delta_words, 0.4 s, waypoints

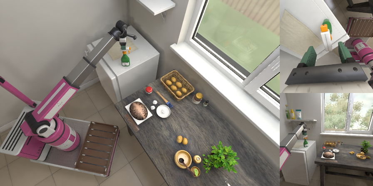R -137 951 1016, 0 100 0, 3 0 -100, 65. Camera 1200, 0 87 50, 100 0 0

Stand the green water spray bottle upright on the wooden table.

R down 14 near 1 tipaway 0 close 5
